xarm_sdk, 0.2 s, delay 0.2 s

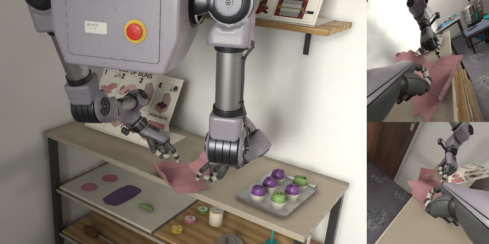R 381 -152 22, 4 11 -99, 29 95 12, 0, tips 33 78 94, 26 110 121, 5 40 64, -11 38 58, -27 36 55. L 447 64 44, 3 -16 -99, -18 97 -16, 0, tips 33 -78 95, 26 -110 121, 5 -40 63, -11 -38 58, -27 -36 55. Base. Camera -935 -397 764, 90 25 -36, 28 -96 4
right.set_servo_cartesian([381.1, -152.2, 22.1, 173.1, 0.3, 162.8])
right.set_gripper_position(0)
right.move_thumb(32.8, 77.8, 94.1)
right.move_index(26.5, 110.4, 121.0)
right.move_middle(5.0, 40.2, 63.9)
right.move_ring(-11.3, 37.7, 58.3)
right.move_little(-26.8, 36.1, 54.6)
left.set_servo_cartesian([446.9, 63.6, 43.8, -170.5, -0.1, -169.6])
left.set_gripper_position(0)
left.move_thumb(32.7, -77.9, 94.9)
left.move_index(26.4, -110.0, 121.2)
left.move_middle(5.0, -40.3, 63.5)
left.move_ring(-11.3, -37.9, 58.4)
left.move_little(-26.8, -36.1, 54.6)
base.move(0.0, 0.0, 0.0)

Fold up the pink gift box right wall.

right.set_servo_cartesian([350.8, -187.3, 22.3, 174.2, -0.1, 160.4])
right.move_thumb(33.1, 78.5, 94.1)
right.move_index(26.5, 109.9, 121.1)
right.move_middle(5.0, 40.2, 63.8)
right.move_ring(-11.0, 37.7, 58.2)
right.move_little(-26.4, 35.7, 55.4)
left.set_servo_cartesian([464.0, 35.4, 31.1, -169.9, 0.1, -169.7])
left.move_thumb(33.0, -78.2, 95.7)
left.move_index(26.6, -110.1, 121.2)
left.move_middle(5.0, -40.3, 63.4)
left.move_ring(-11.1, -38.0, 58.3)
left.move_little(-26.6, -36.3, 55.0)
